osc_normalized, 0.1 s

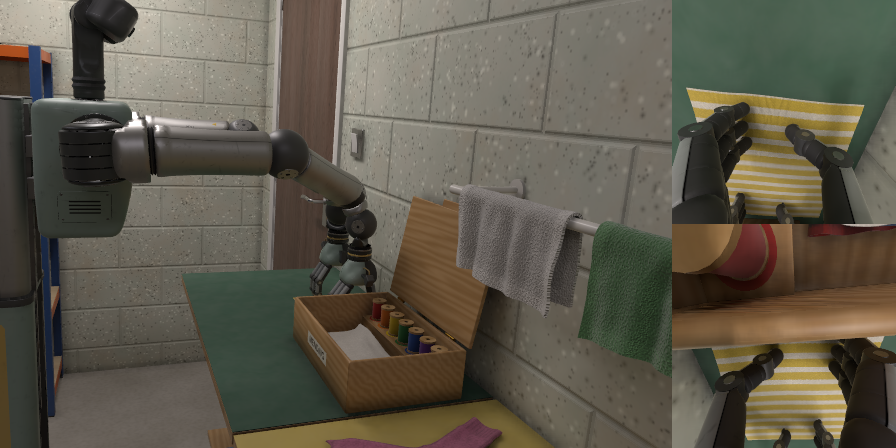R 663 -85 19, 2 0 -100, -100 1 -2, 55, tips 0 -10 145, 23 62 147, 0 63 147, -23 62 147. L 665 83 20, 0 -1 -100, 100 0 0, 43, tips 0 10 145, 23 -47 148, 0 -50 149, -23 -46 149. Base. Camera 119 -1350 527, 34 92 -20, 94 -34 6

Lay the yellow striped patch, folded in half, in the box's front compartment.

[0.000, 0.000, 0.000, 0.000, 0.000, 0.000, 0.25, 0.000, 0.000, 0.000, 0.000, -0.061, 0.013, 0.000, -0.050, 0.012, 0.000, -0.056, 0.013, 0.000, 0.000, 0.000, 0.000, 0.000, 0.000, 0.58, 0.000, 0.000, 0.000, 0.000, 0.000, 0.000, 0.000, 0.009, -0.005, 0.000, 0.000, 0.000, 0.000, 0.000, 0.000]
